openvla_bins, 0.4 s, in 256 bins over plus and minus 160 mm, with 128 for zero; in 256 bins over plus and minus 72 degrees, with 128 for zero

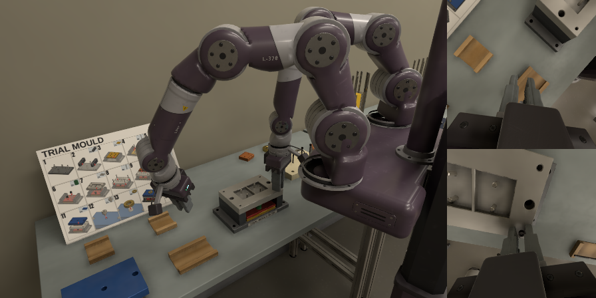R 180 121 979, 5 90 44, 55 -39 74, 14. L -107 156 817, 22 65 73, 90 15 -41, 14. Base. Camera 644, -5 -90 -44

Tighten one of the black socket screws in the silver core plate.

128 127 127 124 54 92 38 128 128 128 128 128 128 39 128 128 128
